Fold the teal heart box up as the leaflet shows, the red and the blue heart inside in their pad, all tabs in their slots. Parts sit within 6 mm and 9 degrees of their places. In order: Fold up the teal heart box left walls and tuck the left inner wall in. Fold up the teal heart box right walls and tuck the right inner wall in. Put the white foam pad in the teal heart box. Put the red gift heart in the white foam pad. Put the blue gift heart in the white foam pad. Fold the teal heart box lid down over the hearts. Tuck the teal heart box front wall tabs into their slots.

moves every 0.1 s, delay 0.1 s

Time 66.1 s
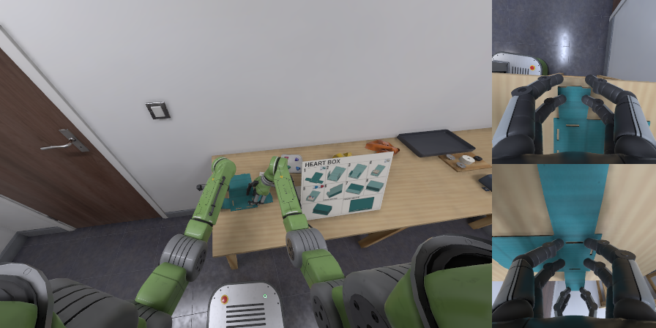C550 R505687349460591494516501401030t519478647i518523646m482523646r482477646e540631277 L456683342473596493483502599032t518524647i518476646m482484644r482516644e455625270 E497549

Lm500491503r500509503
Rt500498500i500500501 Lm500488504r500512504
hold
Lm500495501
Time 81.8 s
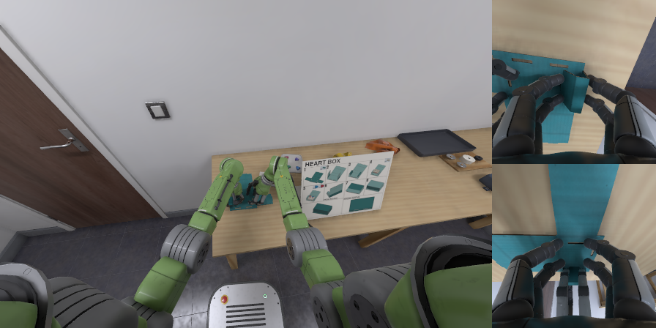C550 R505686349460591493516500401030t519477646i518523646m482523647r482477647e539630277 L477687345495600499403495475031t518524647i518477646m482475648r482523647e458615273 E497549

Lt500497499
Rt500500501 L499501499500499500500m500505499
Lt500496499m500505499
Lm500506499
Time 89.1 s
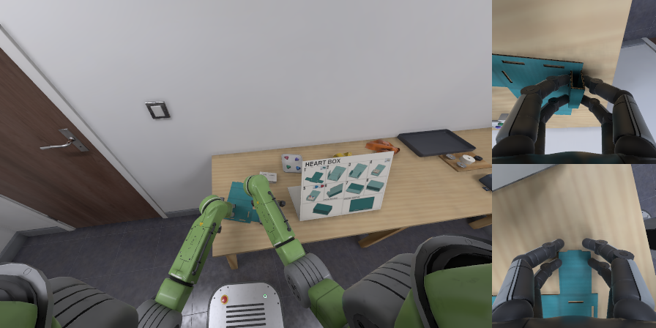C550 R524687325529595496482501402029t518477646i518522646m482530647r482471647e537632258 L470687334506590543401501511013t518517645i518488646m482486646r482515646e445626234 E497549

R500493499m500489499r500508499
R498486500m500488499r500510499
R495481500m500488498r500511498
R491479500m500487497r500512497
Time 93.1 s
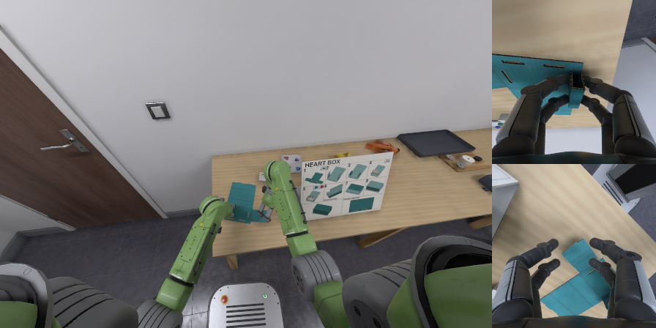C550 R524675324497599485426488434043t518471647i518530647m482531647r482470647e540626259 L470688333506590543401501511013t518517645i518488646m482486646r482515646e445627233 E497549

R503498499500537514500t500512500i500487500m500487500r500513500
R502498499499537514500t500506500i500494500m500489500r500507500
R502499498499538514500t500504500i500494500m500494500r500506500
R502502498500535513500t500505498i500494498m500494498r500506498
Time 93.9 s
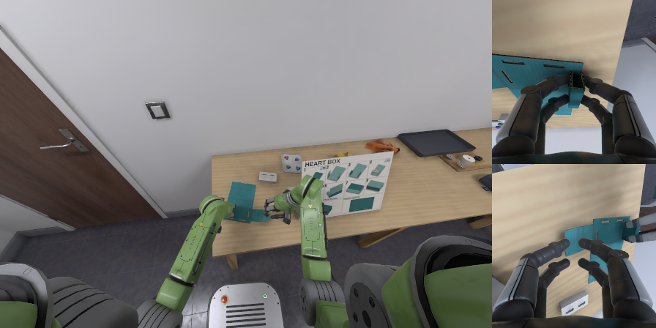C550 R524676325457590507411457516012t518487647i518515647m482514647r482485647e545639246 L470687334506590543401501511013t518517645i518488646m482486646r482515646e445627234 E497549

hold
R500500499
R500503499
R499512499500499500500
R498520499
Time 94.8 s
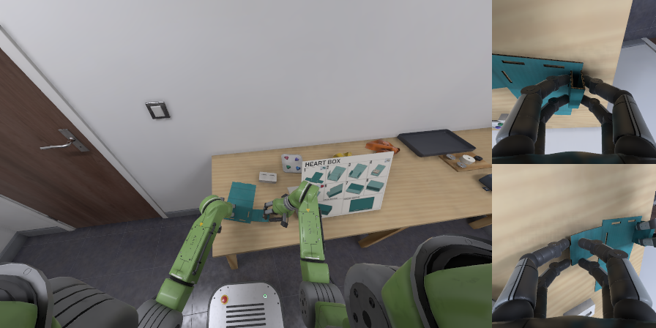C550 R524685325457590507411457516012t518486647i518514647m482514647r482486647e545641245 L470687333506590543401501511013t518517645i518488646m482486646r482515646e445627234 E497549

R488503501498500488500
R488504501497500480500
R490505501496500473500
R491504501495500470500t500503499
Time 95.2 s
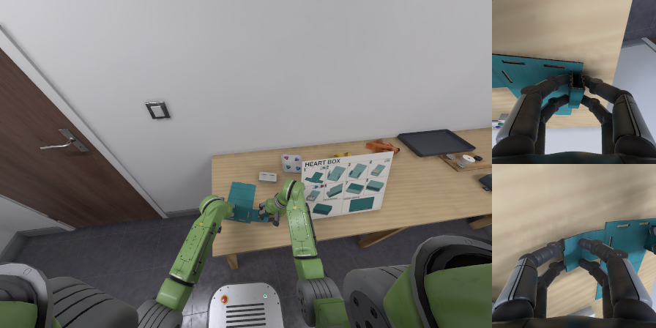C550 R519687326475597504405475517014t518484647i518514646m482514646r482486647e543641248 L470687334506590543401501511013t518517645i518488646m482486646r482515646e445627234 E497549

R493503501495500472500
R494502500496500476500t500504499
R495502500496500480500t500505499i500502501m500503501
R496502499497500485500i500503502
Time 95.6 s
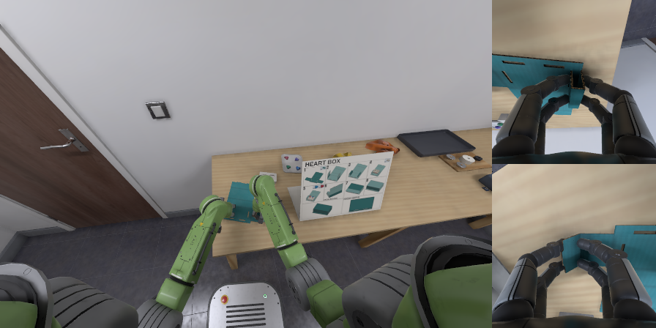C550 R518688327516599497403516517012t518484647i518512645m482512646r482486647e538637257 L470687334506590543401501511013t518517645i518488646m482486646r482515646e445627234 E497549

R498501499498500492500t500505498i500504502m500504502
Rm500505502
Ri500505502
R500502498500500500500i500506502m500506502 Li500514494m500518492r500477489
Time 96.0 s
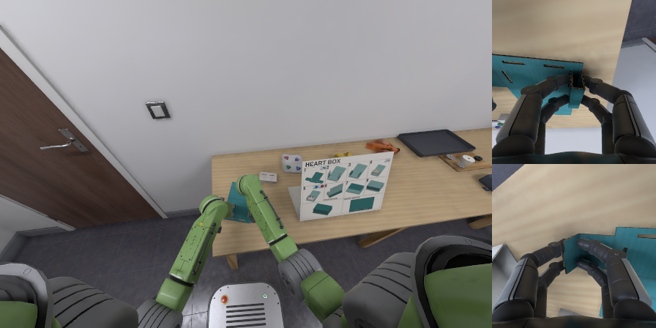C550 R517688326529595494406530516009t518487646i518511646m482512645r482486647e534635261 L470687333506590543401501511013t518517645i518488646m482486646r482515646e445627234 E497549

Ri500506503
Ri500507503m500507503
R502501499500500506500t500501500
R506499498503500524500i500508503m500507503
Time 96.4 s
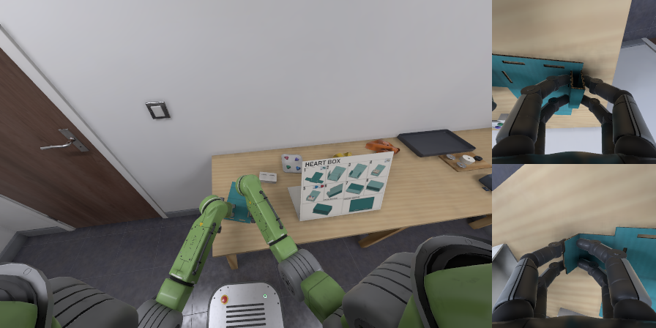C550 R516688327530595495406530516008t518487646i518511646m482512646r482486647e534635261 L470687334506590543401501511013t518517645i518488646m482486646r482515646e445627234 E497549

R508497498506500535500t500499500i500503501m500500501r500504500
R506496498504500524500t500499500i500499500m500495500r500505500
R502496499i500497499m500492499r500505500
R497492500500500499500m500493499r500502500
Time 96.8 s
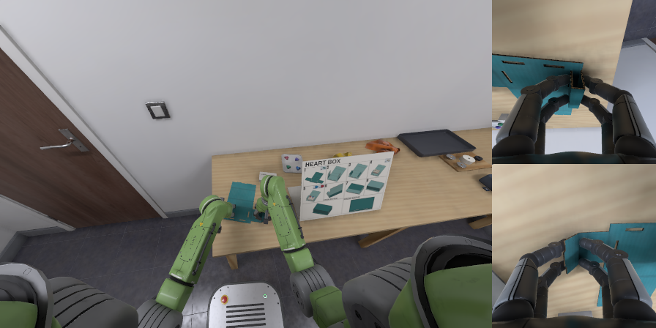C550 R518687326495600500402495517013t518486646i518515647m482514647r482488647e541639252 L470687333506590543401501511013t518517645i518488646m482486646r482515646e445627234 E497549

R494488500500500496500m500494499r500500499
R492487500500500495500t500507498i500487495m500489495r500513495
R493488500499500496500t500510496i500483493m500486493r500518492
R496493500499500498500t500506498i500490496m500493496r500511495
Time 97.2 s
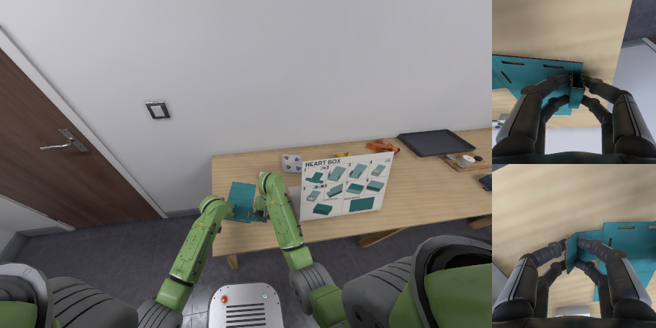C550 R516683326498600500401498517008t518488646i518511646m482506646r482489647e540638254 L470688333506590543401501511013t518517645i518488646m482486646r482515646e445627233 E497549

Rt500498501i500503501m500503500r500500499
Rt500495502i500508503m500508501r500495501
Ri500508503m500508501r500495501
Ri500506502r500495501
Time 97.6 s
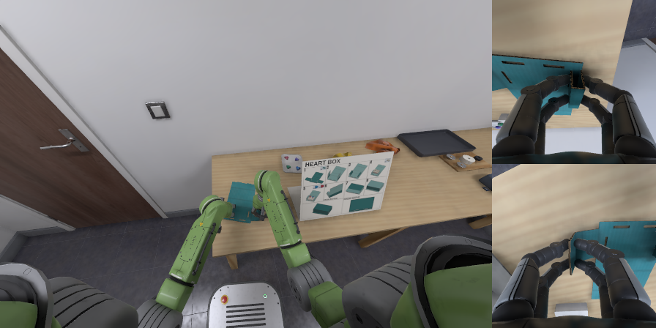C550 R515681327500600499401500517004t518489646i518509645m482508646r482489646e539637256 L470687333506590543401501511013t518517645i518488646m482486646r482515646e445627233 E497549

R500501499501500502500i500502500r500497500
R503506498502500511500r500499500
R506512498503500519500r500501500
R505514498504500522500
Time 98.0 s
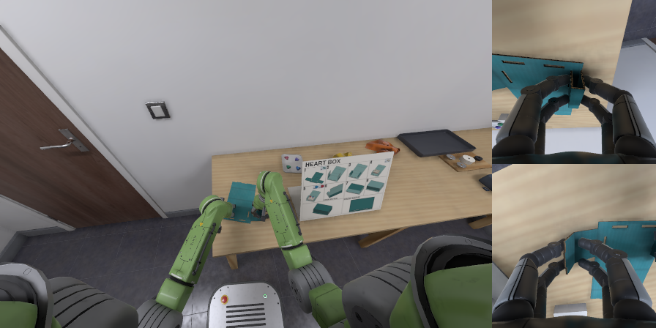C550 R515682327493600500402493517013t518485647i518514647m482514647r482484647e541638254 L470688333506590543401501511013t518517645i518488646m482486646r482515646e445627233 E497549

R502512499504500521500
R499508499503500516500
R496505500502500511500
R495502500502500507500
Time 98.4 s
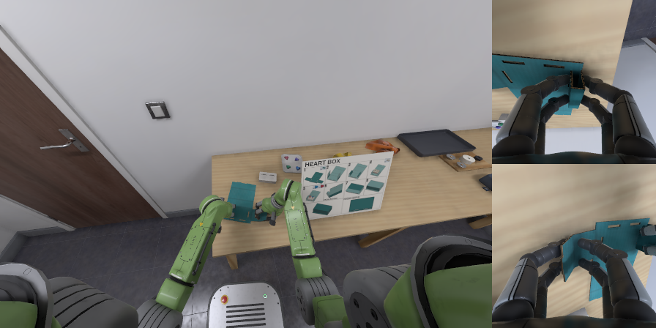C550 R515687327465593505408464516011t518486647i518513646m482515647r482486647e543642247 L470687334506590543401501511013t518517645i518488646m482486646r482515646e445627234 E497549

R495501500500501502500i500504502
R494502499498500490500i500506503
R494503499497500479500i500508503r500501499
R493503500496500475500i500510504
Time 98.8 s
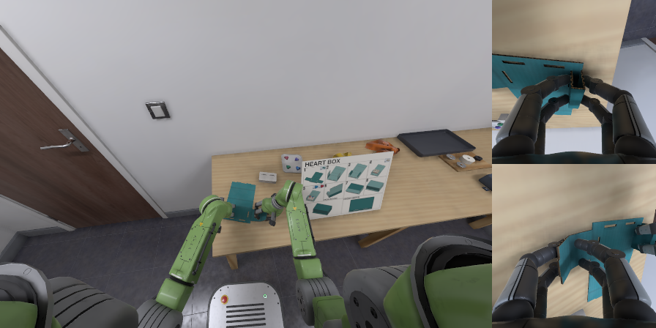C550 R514688327465593505408464516006t518486647i518508644m482515647r482485647e543642248 L470687334506590543401501511013t518517646i518488646m482486645r482515646e445627234 E497549

R493503500496500475500t500501500i500507503m500499500r500502499
R493503500496500475500i500507503m500499500
R494502500496501477500t500502499i500500501m500498501r500502499
R494501500497501480500t500509496i500491497m500492497r500512495
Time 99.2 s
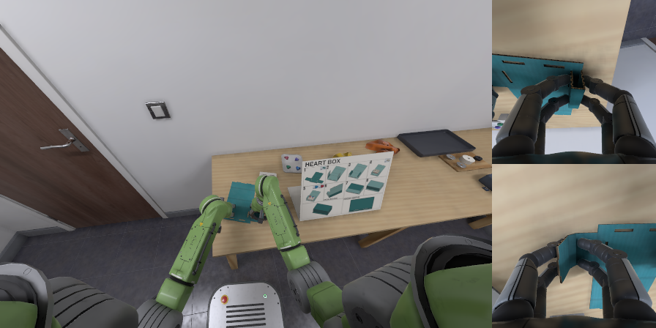C550 R512689328500600499401500517012t518484647i518513646m482513646r482484647e539639256 L470687334506590543401501511013t518517646i518488646m482486646r482515646e445627234 E497549

R494501500497500483500t500520491i500479489m500480490r500527487
R495501499498500488500t500529484i500467479m500468480r500539476
R496499500499500492500t500517492i500479488m500479488r500525487
R497498499t500499500i500497499m500498499r500502499
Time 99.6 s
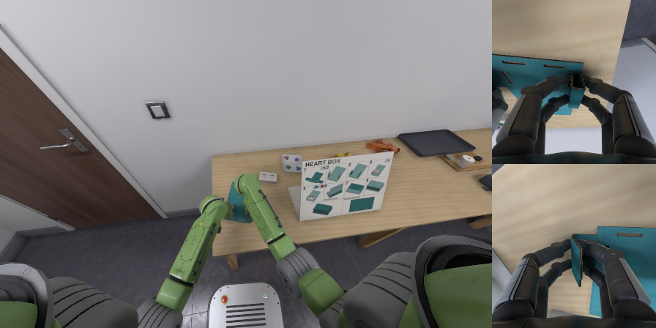C550 R511689327524597495405525517000t518492644i518505643m482505642r482492644e533636262 L470688333506590543401501511013t518517646i518488646m482486645r482515646e445627233 E497549

R498498499t500494502i500504502m500505502r500494502
Rt500493502i500505502m500506502r500493502
Rt500495501i500506501m500506502r500494501
Rt500496500i500506501m500505501r500496500
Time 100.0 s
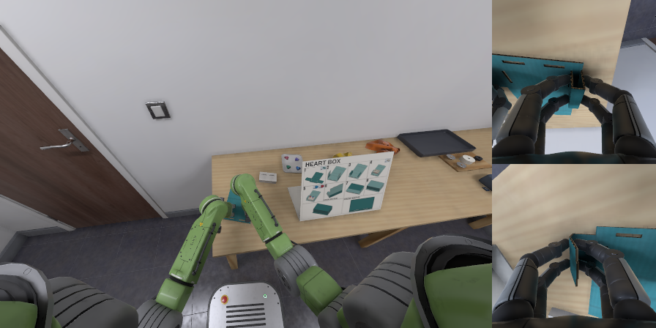C550 R510689327528596494405528516005t518486646i518506644m482507644r482486646e531635263 L470687333506590543401501511013t518517646i518488646m482486645r482515646e445627233 E497549

Ri500506501m500506501
Ri500506502
R502500499501500504500i500506502m500506502
R507500498503500516500
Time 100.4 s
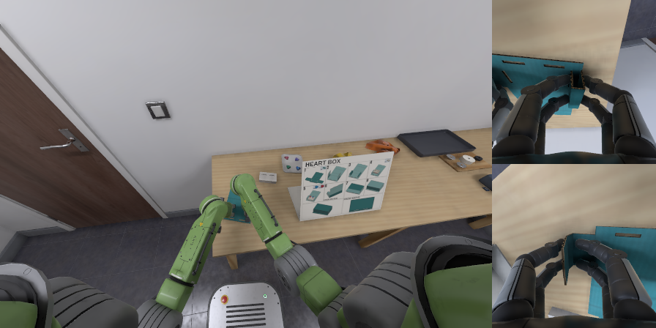C550 R510688327528596494405528516013t518481647i518510644m482511644r482481646e531635263 L470687333506590543401501511013t518517646i518488646m482486645r482515646e445627233 E497549

R509499498504500527500t500496499i500513502m500511502r500496499
R505498498505500534500t500492500i500519502m500518502r500492500
R497496500506500532500t500496501i500513502m500512502r500496501
R490494501504500520500t500494501i500508501m500508501r500493501 Li500513495r500477488
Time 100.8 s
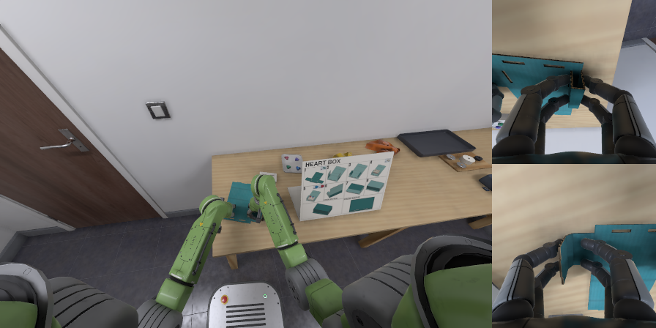C550 R511688327493600500402493517028t518478646i518521646m482521646r482478646e540640255 L470687333506590543401501511013t518517646i518488646m482486646r482515646e445627233 E497549

R487494501502500508500t500490500i500507500m500508500r500490500
R488493501500500501500t500489499r500489499
R491492500499500497500t500491499r500491499
R492492501499500494500i500502500
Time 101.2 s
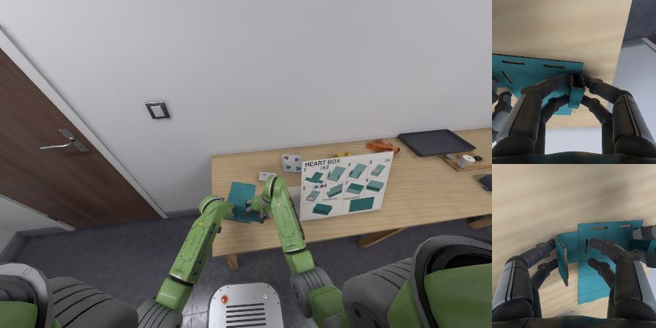C550 R506685328475597503405475516050t518465647i518532647m482532647r482465647e541642252 L470687333506590543401501511013t518517646i518488646m482486645r482515646e445627234 E497549

R491491501499500492500t500496500r500496500
R489491501499500493500t500510499i500487498m500487498r500513499
R488492502500500495500t500523495i500471491m500471491r500532493
R487492502500500498500t500535490i500458482m500459483r500547484
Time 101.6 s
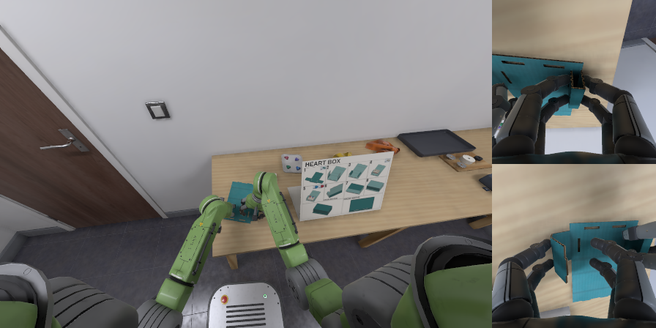C550 R503682329485599502403485517055t518460646i518531646m482532646r482460646e538640257 L470687333506590543401501511013t518517646i518488646m482486645r482515646e445627233 E497549

R489493500t500525492i500471486m500471487r500536486
R498492499500500503500t500513497i500487496m500487496r500520494
R506486499501500505500t500501503i500501505m500502506r500506501
R507481498501500504500t500498503i500506506m500507506r500501502
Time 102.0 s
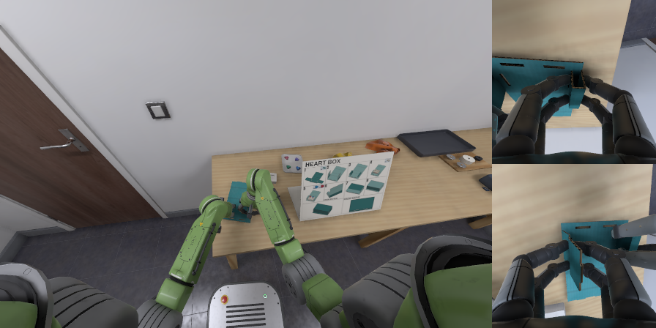C550 R499679329486599502403486517000t518487641i518501636m482501636r482487641e537638259 L470687333506590543401502511013t518518646i518488645m482487645r482516646e445627233 E497549

R508478497501500504500t500498501i500503502m500504503r500500501
R516480496501500507500t500500499i500497497m500498497r500500499
R526487495501500510500t500501498i500496495m500495495r500500498
R533498493501500512500t500502498m500496496
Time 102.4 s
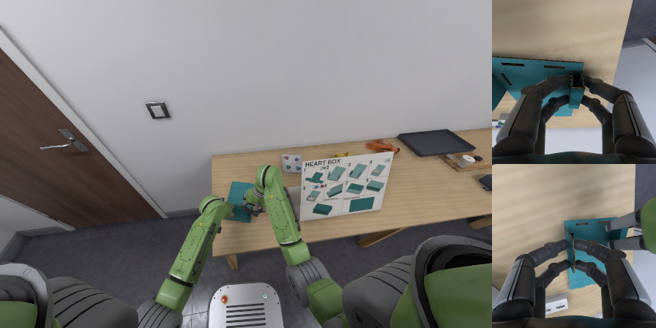C550 R504670328478597504404477517004t518486643i518506641m482506641r482487643e539637257 L470687333506590542401502511013t518518646i518488646m482487645r482516646e445627233 E497549

R533506492502499513500i500500499m500500499
R527509494502500512500t500497502i500510504m500510504r500496502
R518508496502500509500t500494504i500514507m500514507r500494504
R508505498501500505500t500493504i500515507m500515507r500493504
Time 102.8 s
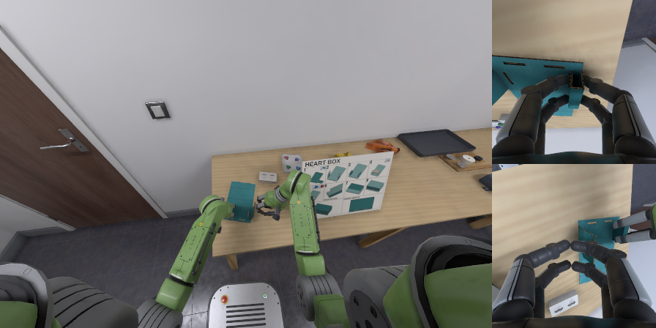C550 R516671326460591506410459516002t518487642i518505639m482505638r482486642e544640249 L470687333506590543401501511013t518517646i518488646m482486645r482515646e445627234 E497549

Rt500494503i500511505m500511505r500494503
hold
Rt500498501i500504501m500504501
R500502499t500499500
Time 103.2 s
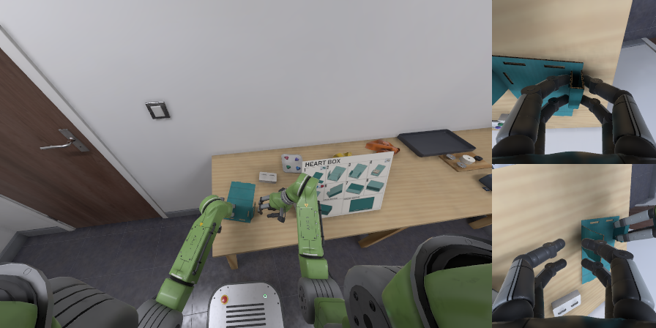C550 R519673326455589507412455515025t518479646i518520646m482520646r482479646e544641247 L470688333506590543401501511013t518517646i518488646m482486645r482515646e445627234 E497549

R499510500t500499500r500499500
R497517502500499499500
R495518502
R493515501500499500500
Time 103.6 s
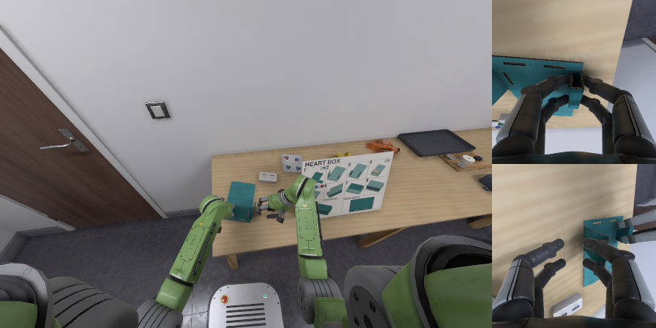C550 R518677326456590507412456515028t518478646i518522646m482522646r482478646e544642247 L470687334506590543401501511013t518517646i518488646m482486645r482515646e445627234 E497549

R490509501
R489504500
R488502500
R489500501
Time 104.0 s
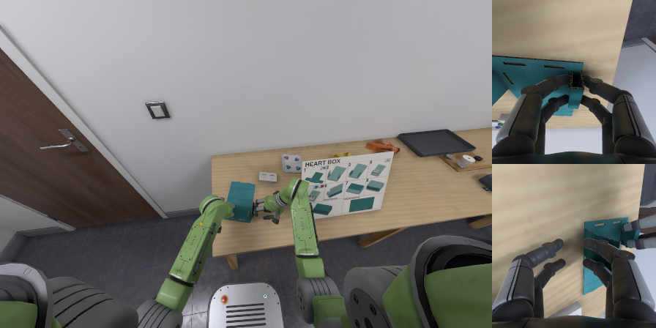C550 R514682327456590506412456514028t518478646i518522646m482522646r482478646e544642247 L470687333506590543401501511013t518517646i518488646m482486645r482515646e445627233 E497549

R491498501m500501501
R492497500i500501501
R493498500m500502501
R493499500i500502501
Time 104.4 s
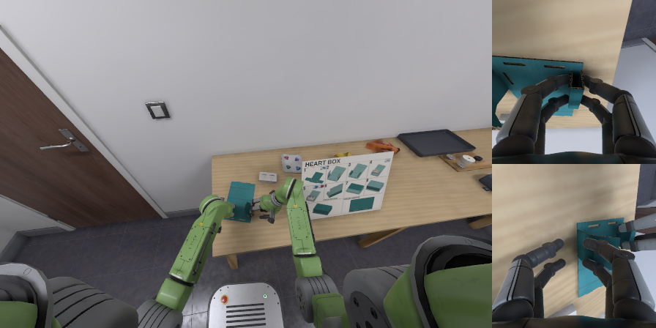C550 R510681328456590506412456514028t518478646i518521646m482521646r482478646e544643248 L470688333506590542401501511013t518517646i518488646m482486645r482515646e445627234 E497549

R493501500
R494502500m500503501 Lt500490496r500477490
R495503500500500499500
R495503500500500498500
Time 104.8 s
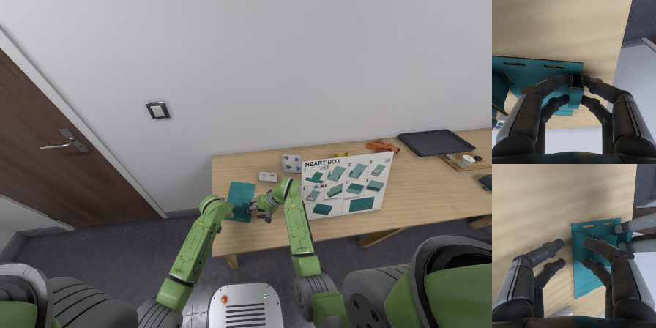C550 R507682328456590506412456514028t518478646i518522647m482522647r482478646e543643249 L470688333506590543401501511013t518517646i518488646m482486645r482515646e445627234 E497549

R496503500500500498500
R497502499500500498500
R499501499
hold
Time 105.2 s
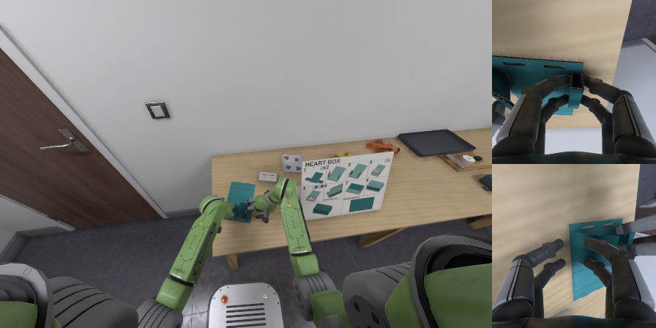C550 R505683329459591506410458514029t518478646i518523647m482523647r482478646e543643250 L470688333506590542401501511013t518517645i518488646m482486645r482515646e445627234 E497549

R500500499m500502500
Ri500501500
R501499499
R506497499500500502500
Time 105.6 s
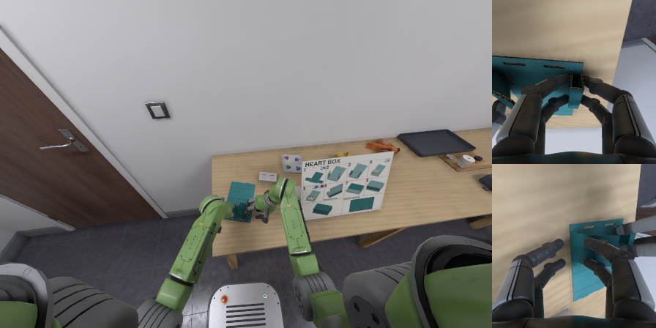C550 R506683328459591506410458514029t518478646i518523647m482523647r482478646e543643250 L470688333506590542401501511013t518517645i518488646m482486645r482515646e445627234 E497549

R510493498501500503500m500501500
R510490498501500502500i500499500m500499500
R506490498
R500492499
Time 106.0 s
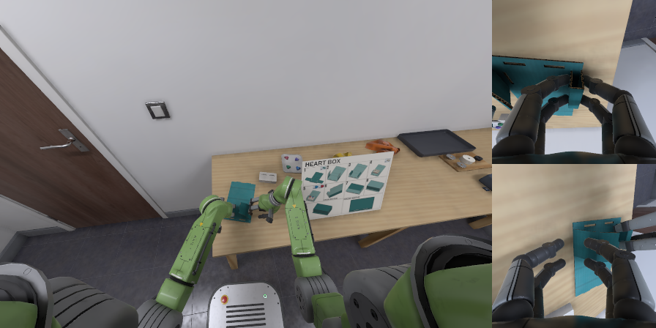C550 R509680328456590507412455514030t518478646i518523647m482524647r482478646e543643249 L470687333506590543401501511013t518517645i518488646m482486645r482515646e445627234 E497549

R494495500m500499500
R489499501
R486502501
R486504501499500499500
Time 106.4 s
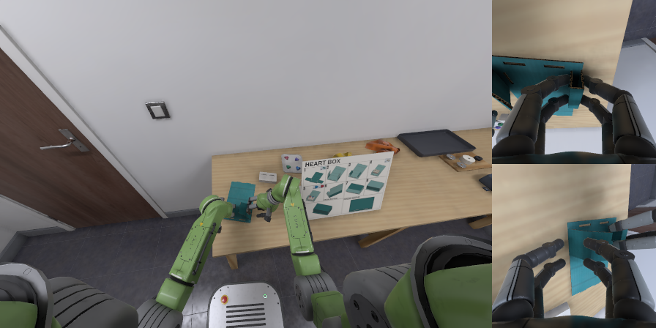C550 R506679328456590506411456514029t518478646i518522647m482523647r482478646e543642250 L470688333506590543401501511013t518517645i518488646m482486645r482515646e445627234 E497549

R488505501499500497500
R491507501499500495500
R493507500499500492500
R495505500499500489500
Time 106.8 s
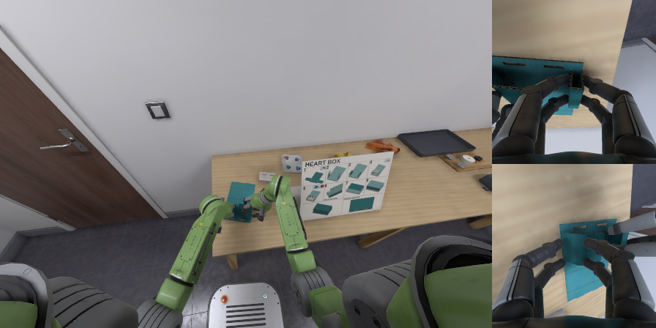C550 R501682329462592505409461515029t518478646i518522647m482523647r482478646e542642252 L470688333506590542401501511013t518517645i518488646m482486646r482515646e445627233 E497549

R496504500499500487500
R497503499498500486500
R498502499498500488500
R500502499499500493500i500499499
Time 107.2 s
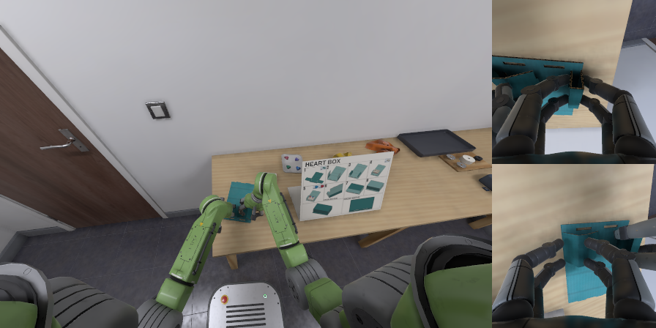C550 R500683329480598502403480515030t518478646i518524647m482524647r482478646e539641256 L470688333506590542401501511013t518517645i518488646m482486646r482515646e445627234 E497549

hold
Ri500498499m500498499
Ri500497499m500497499
R500499499500500501500
R501494499500500503500
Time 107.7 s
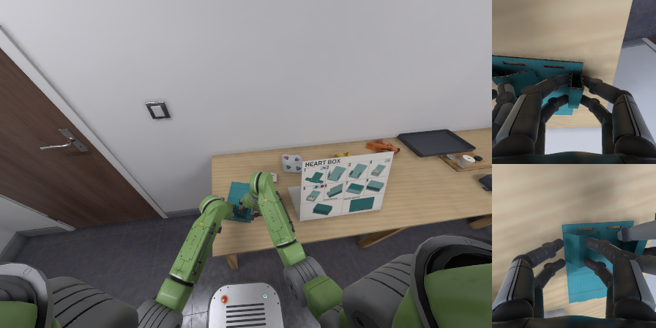C550 R500684329484599502403484516031t518478646i518524647m482524647r482478646e538640258 L470687333506590542401501511013t518517645i518488646m482486646r482515646e445627234 E497549

R502489499501500506500i500496500m500496500
R504485499501500508500
R506483498501500509500 Lm500519491r500478490
R506484498501500508500i500501500m500501500
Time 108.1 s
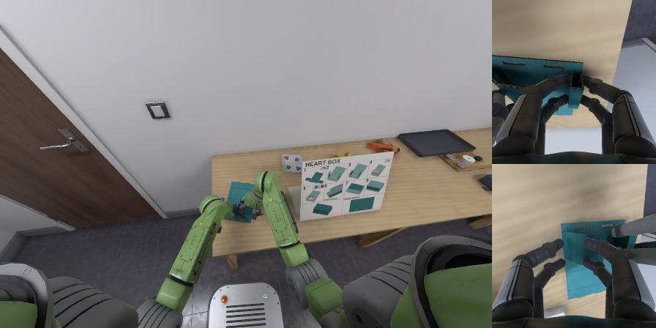C550 R501679329476597503404476516028t518478646i518521646m482521646r482478646e539640256 L470687333506590542401501511013t518517645i518488646m482486646r482515646e445627233 E497549

R505487499501500506500
R503492499
Rm500501500
hold
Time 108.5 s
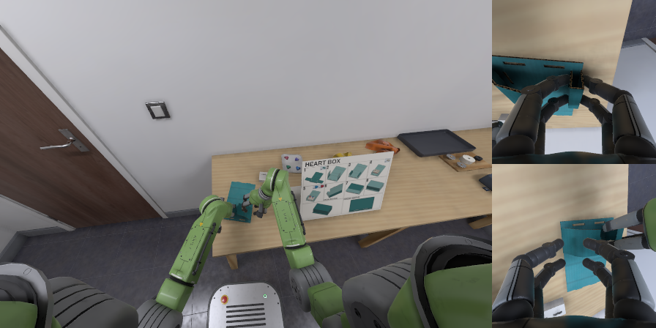C550 R502674329467594504407467515028t518478646i518522646m482522646r482478646e541640255 L470687333506590543401501511013t518517645i518488646m482486646r482515646e445627234 E497549

hold
R502499499503488498500t500496500i500504500m500504500r500496500
R504497499505475497500t500490500i500510500m500510500r500490500
R505496499506469496500t500485500i500515500m500515500r500485500
R505496499507468495500t500483500i500518500m500518500r500483500
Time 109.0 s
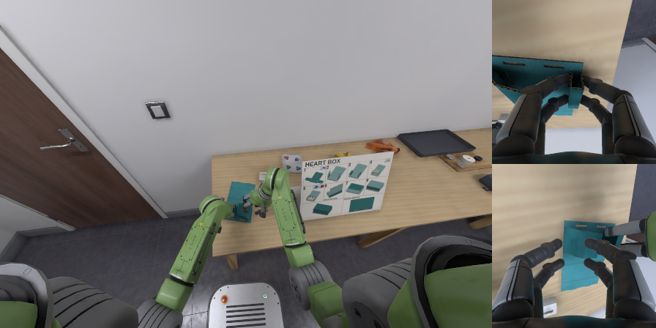C550 R503673329469595502405469496036t518473647i518526646m482526647r482474646e540639256 L470687333506590543401501511013t518517645i518488646m482486646r482515646e445627234 E497549

R504497499507467494500t500484500i500518500m500518500r500483500
R503497499507466494500i500512500m500512500
R501498499507466494500
R499499499506467494500
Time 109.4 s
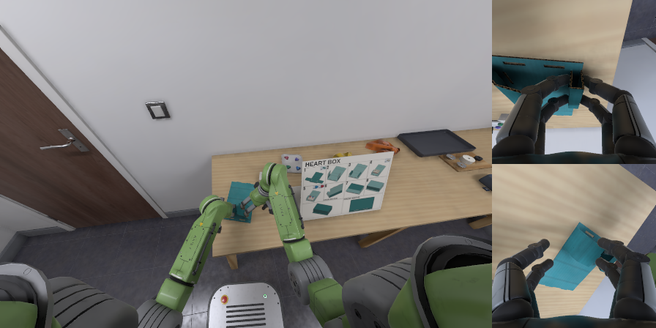C550 R506672329477597498417480448076t518454647i518546647m482546647r482455647e539635258 L470687333506590543401501511013t518517645i518488646m482486646r482515646e445627233 E497549

R497500500506466494500
R496501501507466495500
R495502500507467495500
R495504500507469495500
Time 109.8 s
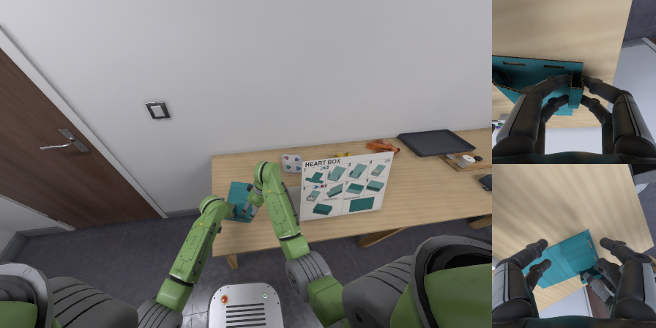C550 R505673329486599498453492412079t518453647i518547647m482548647r482453647e538632260 L470687333506590543401501511013t518517645i518488646m482486646r482515646e445627233 E497549

R497510500505479497500
R499514499502490498500
R500510499501497499500
hold
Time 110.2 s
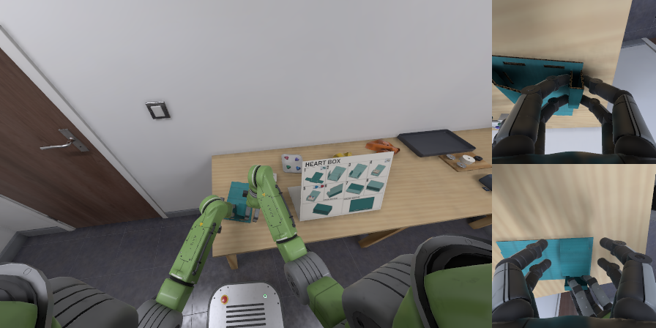C550 R504677329492600501484500401079t518453647i518548647m482548647r482453647e537632259 L470687333506590543401501511013t518517645i518488646m482486646r482515646e445627233 E497549

hold
hold
R500507499
R499515499
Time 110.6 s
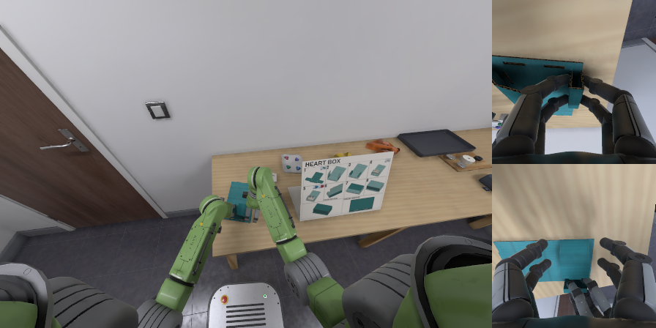C550 R503678329492600502484501401079t518453647i518548647m482548647r482453647e537633259 L470687333506590543401501511013t518517645i518488646m482486646r482515646e445627233 E497549

R499516499
R500513498
R501508498
R500503499
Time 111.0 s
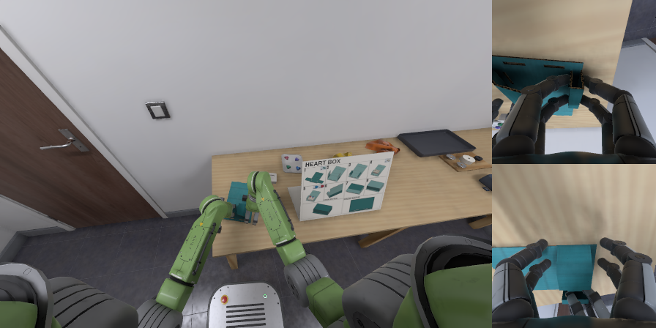C550 R503685329492600502484500401079t518453647i518548647m482548647r482453647e537635258 L470688333506590543401501511013t518517645i518488646m482486646r482515646e445627233 E497549

hold
hold
Rt500503500i500497500m500497500r500503500
Rt500509500i500492500m500492500r500509500
Rt500512500i500488500m500488500r500512500
